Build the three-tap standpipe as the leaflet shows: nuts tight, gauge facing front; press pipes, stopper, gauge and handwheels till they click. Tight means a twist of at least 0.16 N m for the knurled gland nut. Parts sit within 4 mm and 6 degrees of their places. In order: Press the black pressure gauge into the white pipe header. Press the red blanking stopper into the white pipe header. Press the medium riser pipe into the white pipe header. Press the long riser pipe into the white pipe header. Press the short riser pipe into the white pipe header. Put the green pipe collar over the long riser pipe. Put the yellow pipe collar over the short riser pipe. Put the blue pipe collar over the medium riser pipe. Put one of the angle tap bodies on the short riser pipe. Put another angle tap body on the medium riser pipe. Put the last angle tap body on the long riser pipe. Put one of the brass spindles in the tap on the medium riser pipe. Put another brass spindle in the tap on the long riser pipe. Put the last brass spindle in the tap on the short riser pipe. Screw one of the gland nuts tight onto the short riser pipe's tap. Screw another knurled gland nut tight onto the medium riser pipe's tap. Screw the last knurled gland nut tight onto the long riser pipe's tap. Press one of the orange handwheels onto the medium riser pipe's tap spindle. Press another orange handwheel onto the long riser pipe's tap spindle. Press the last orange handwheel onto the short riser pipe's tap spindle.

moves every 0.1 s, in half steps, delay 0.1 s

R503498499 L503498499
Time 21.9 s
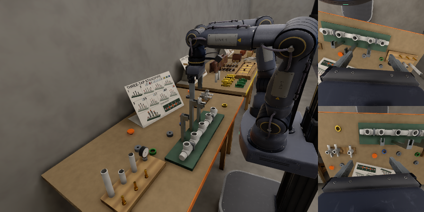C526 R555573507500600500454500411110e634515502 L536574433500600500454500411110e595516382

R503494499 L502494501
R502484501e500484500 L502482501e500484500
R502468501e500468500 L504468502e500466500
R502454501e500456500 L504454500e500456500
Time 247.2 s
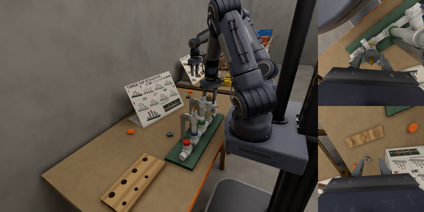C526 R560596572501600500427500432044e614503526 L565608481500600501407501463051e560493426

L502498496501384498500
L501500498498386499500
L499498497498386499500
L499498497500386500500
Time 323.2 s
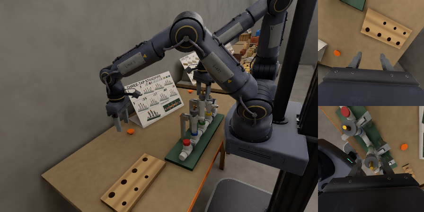C526 R550590458499600500455500589056e616489449 L452596410500600501473501404056e521505388

R502448501500500500516
R499428506500498500500
R495424515500494500500
R479442548501482498500
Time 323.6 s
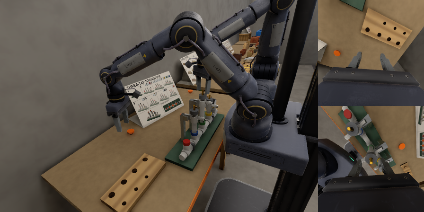C526 R549581459499600500454500589058e620487451 L452596410500600501473501404056e521505388

R467468577501470498500
R458500595501462498500
R461524592500460500500
R467544586500460500500
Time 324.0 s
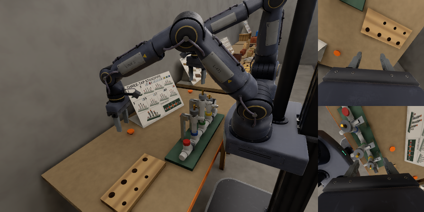C526 R543574472500600500439500579072e615486459 L452596410500600501473501404056e521505388

R473558578500462500500
R479572574500462500500
R484582568499462502500
R489588564501460503500
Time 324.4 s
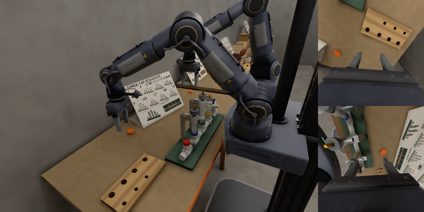C526 R536586489501600500419501559072e602489468 L452596410500600501473501404056e521505388

R490590557501460503500
R494588553502460501500
R496584549500462500500
R494578544500462500500
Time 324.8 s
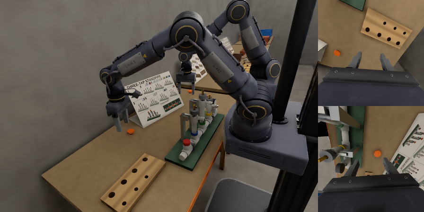C526 R534605501501600500406501534072e589495477 L452596410500600501473501404056e521505388

R492574539499462502500
R492568534499460502500
R494560530502462501500
R493564528502462501500
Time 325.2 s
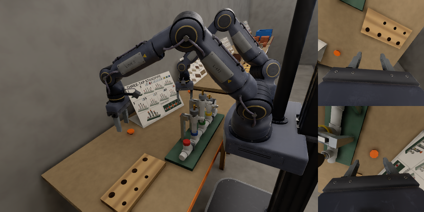C526 R532620509501600500400501506072e580503487 L452596410500600501473501404056e521505388

R491570527500464500500
R495566520499474502500
R499556511499486502500
R504532502
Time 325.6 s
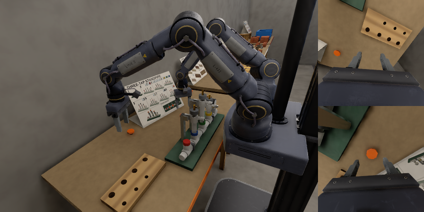C526 R530634515501600500402501482072e572513494 L452596410500600501473501404056e521505388

hold
hold
hold
hold
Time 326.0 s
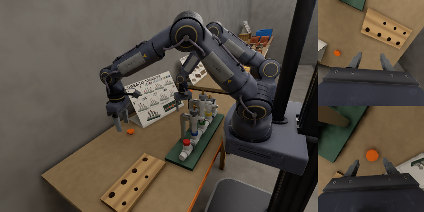C526 R530639515500600500402500480072e571515496 L452596410500600501473501404056e521505388

hold
R503500499
R500500500
hold
R502500501
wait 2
R502516496
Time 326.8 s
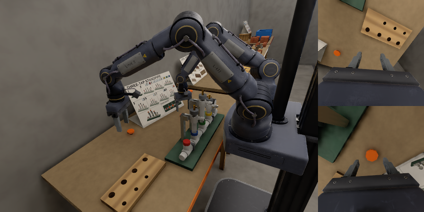C526 R530639515500600500402500480072e570515496 L452596410500600501473501404056e521505388

R500536496
R498550495
R497548496
R501542498
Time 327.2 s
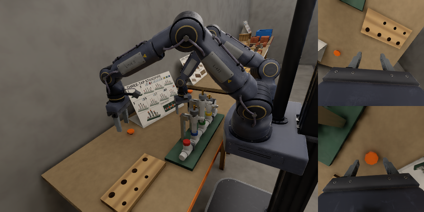C526 R529645514500600500402500480072e567520496 L452596410500600501473501404056e521505388

R502530501502498501500
R502516501
hold
hold
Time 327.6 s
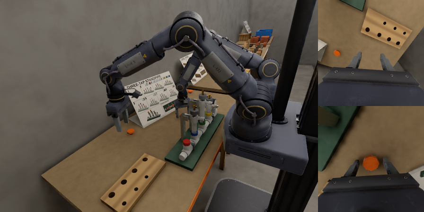C526 R529652514500600501402501480072e564525497 L452596410500600501473501404056e521505388

R504498500500500500464
hold
hold
hold
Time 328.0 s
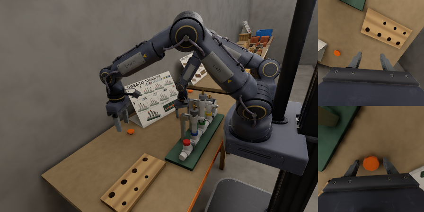C526 R529652514501600501402501480066e564525497 L452596410500600501473501404056e521505388

hold
hold
hold
hold
R500470500
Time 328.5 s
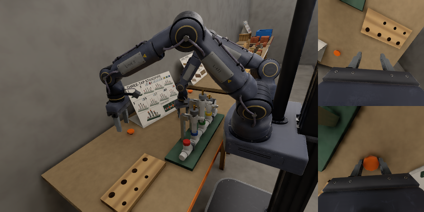C526 R529652514501600501402501480046e564525496 L452596410500600501473501404056e521505388

R501438498
R501408494499498502500
R504398487500496500500
R502388477500492500500
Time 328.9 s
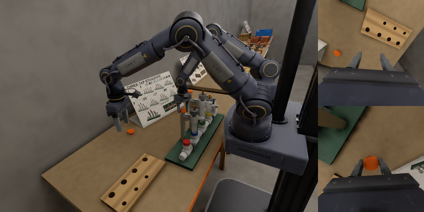C526 R529639513500600501402500479046e569517495 L452596410500600501473501404056e521505388

R502392470500490500500
R500396460500486500500
R500404449499482497500
R502412436499478497500
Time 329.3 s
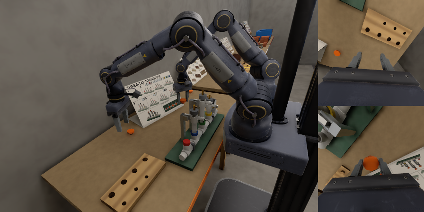C526 R529617506499600501404500471046e580503489 L452596410500600501473501404056e521505388

R503416426500474500500
R505420422500472500500
R505424422500472500500
R502424419498474499500
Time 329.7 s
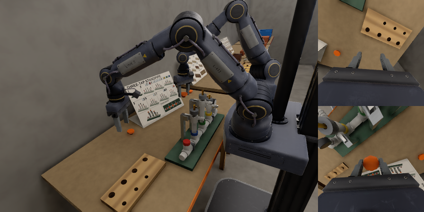C526 R529600491500600501411500454046e590495482 L452596410500600501473501404056e521505388

R501426416498476499500
R501428416500478500500
R504434415500478500500
R508446406500478500500
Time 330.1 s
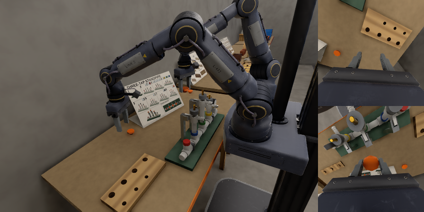C526 R529585473500600501421500439046e598491477 L452596410500600501473501404056e521505388

R513460397500476500500
R519474393500474500500
R522484395498472499500
R523500398498472499500
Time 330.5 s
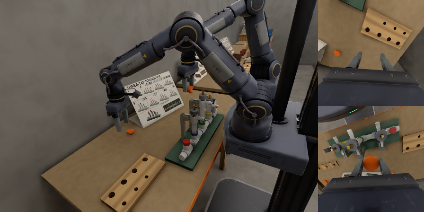C526 R531577452500600501433501426046e602489470 L452596410500600501473501404056e521505388

R522516406500476500500
R516534436500484500500
R510540470e489508477
R506528496497498501500e493506488
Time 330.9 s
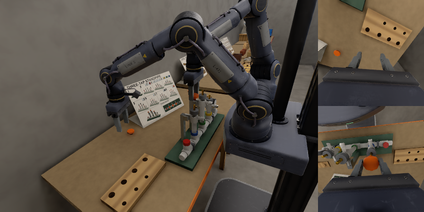C526 R534582435500600501444501417046e600490463 L452596410500600501473501404056e521505388

R504510502e498502495
Re498500499
hold
hold
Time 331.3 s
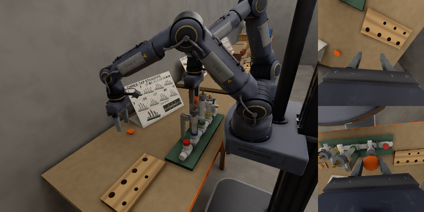C526 R534584435500600500445500417046e600491462 L452596410500600501473501404056e521505388

R504504502
R506506501502500501500
R506508501
R505508503
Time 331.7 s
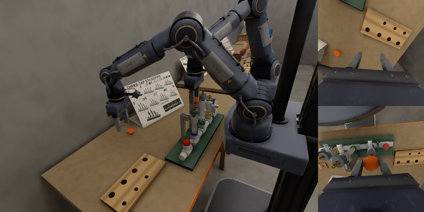C526 R535586435500600501445500417046e600491461 L452596410500600501473501404056e521505388

R503508504
R503510504
R502510501
R503510499
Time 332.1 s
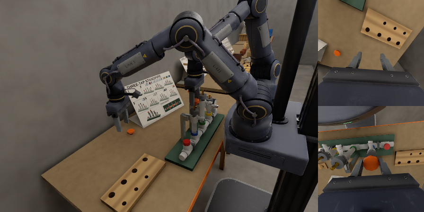C526 R535588436500600501445501417046e599491461 L452596410500600501473501404056e521505388

R504510500
R504510502
R504508502
R504510502
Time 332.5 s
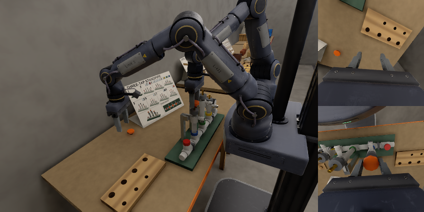C526 R535590436500600501445501417046e598492460 L452596410500600501473501404056e521505388

R504510500
R504514502
R504516502
R502498501500500500500
R504496502
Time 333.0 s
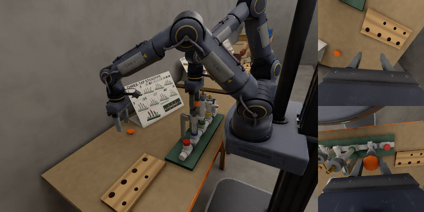C526 R535591436499600500445500417046e598492460 L453596410500600501473501404056e521505388

hold
hold
hold
hold
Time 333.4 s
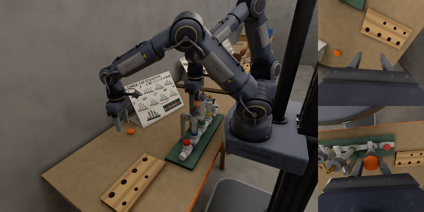C526 R535591436499600500445500417046e598492461 L452596410500600501473501404056e521505388

R504496502500500500518
hold
hold
hold
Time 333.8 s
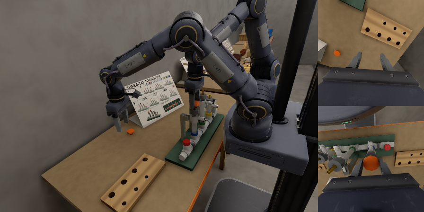C526 R535590436499600500445500417048e598492461 L452596410500600501473501404056e521505388

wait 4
R504500500
hold
hold
hold
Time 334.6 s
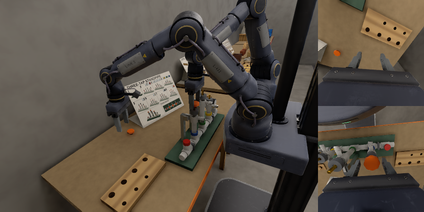C526 R535590436499600500445500417064e598492461 L452596410500600501473501404056e521505388

R504472502502500501508
R503446508
R501436538501504503500
R501450576501508503500
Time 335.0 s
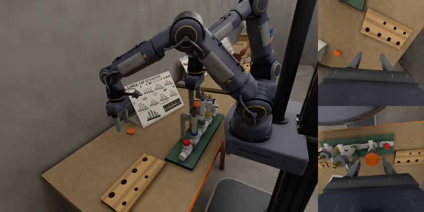C526 R535584437499600501445500417065e601490462 L452596410500600501473501404056e521505388

R501474603501510503500
R503498613502510501500
R501516616504510502500
R499522615503510504500
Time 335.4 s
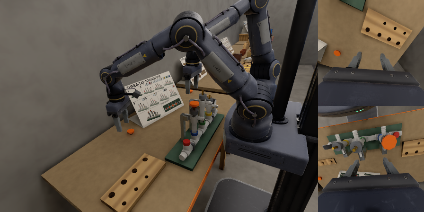C526 R535580458498600502439500421072e605487471 L452596410500600501473501404056e521505388

R500524614505510504500
R499526611505510504500
R500528609505508504500
R504532611505508504500
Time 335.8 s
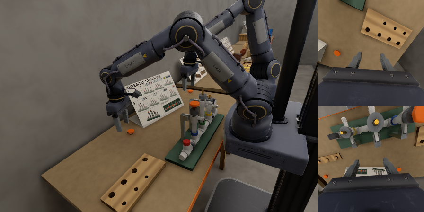C526 R534585481495600505434500425072e606487479 L452596410500600501473501404056e521505388

R505530607505508504500
R509528609505506504500
R511530610505506504500
R511532610505506507500
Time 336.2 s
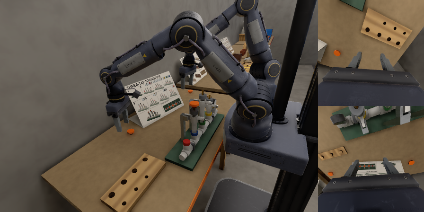C526 R535592504493599508430500428072e604489487 L452596410500600501473501404056e521505388

R513536611507504508500
R513538609508504506500
R514536607506504505500
R516532608505502507500
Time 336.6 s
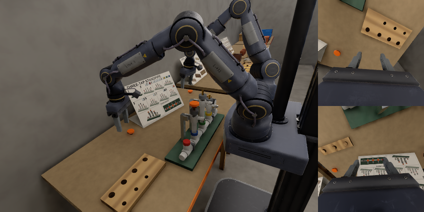C526 R537599526489599512428501431072e601492495 L452596410500600501473501404056e521505388

R518532609505502507500
R518532609506502505500
R517530606506502505500
R519528607505502504500
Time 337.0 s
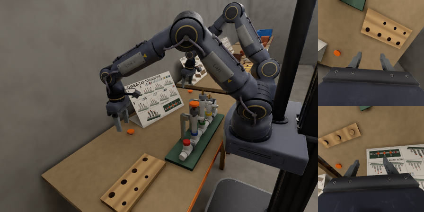C526 R540606549485598516427500432072e599496506 L452596410500600501473501404056e521505388

R522528609505502504500
R524528610
R525528608504502502500
R527526609
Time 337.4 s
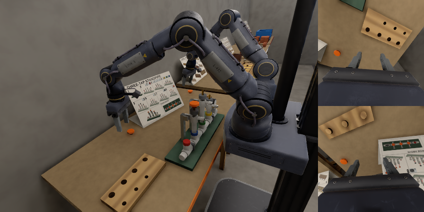C526 R545613572483597518426500433072e598504518 L452596410500600501473501404056e521505388

R529524605
R532524607501500503500
R531524604
R532526607502502501500
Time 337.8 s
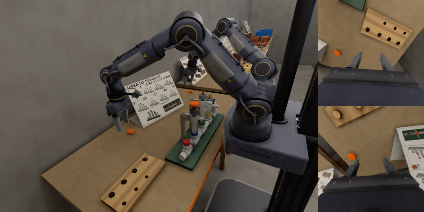C526 R550618594483597519426500433072e600513531 L452596410500600501473501404056e521505388

R531530604
R529536599
R530548593
R526558579
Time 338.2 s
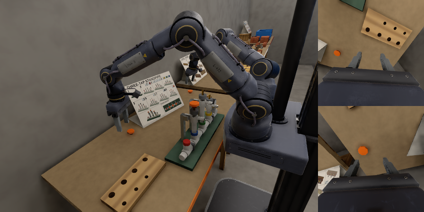C526 R557625615483597519425500434072e602528543 L453596410500600501473501404056e521505388

R517560551
R509554522
R504532502
hold
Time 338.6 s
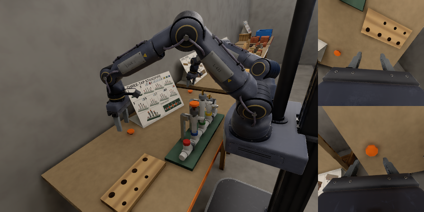C526 R560637624483597519425500434072e602544550 L453596410500600501473501404056e521505388

hold
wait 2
R501498498
R499498497
hold
